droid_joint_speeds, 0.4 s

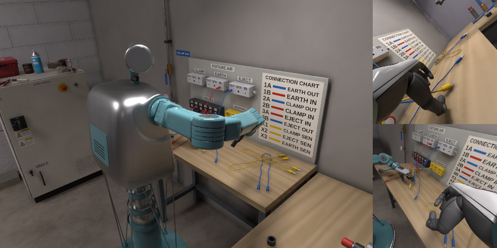R joints 66 111 -71 126 130 -45 -19, 315 -351 230, -18 39 -90, 91 42 0, 8, tips 17 30 106, 18 63 108, 7 44 74. L joints 12 13 -29 108 43 -48 -34, 439 -2 43, 28 -35 -89, -46 77 -45, 32, tips 16 -12 114, 16 -76 108, 7 -43 74. Torso joints 317. Base. Camera -460 -1013 790, 56 72 -41, 77 -64 -6

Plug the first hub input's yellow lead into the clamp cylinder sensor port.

[0.00, 0.00, 0.00, 0.00, 0.00, 0.00, 0.00, 0.92, 0.000, 0.000, 0.000, 0.000, 0.000, 0.000, 0.000, 0.000, 0.000, 0.00, 0.00, 0.00, 0.00, 0.00, 0.00, 0.00, 0.83, 0.004, -0.017, -0.003, 0.000, 0.011, 0.000, 0.000, 0.000, 0.000, 0.000, 0.000, 0.000, 0.000]
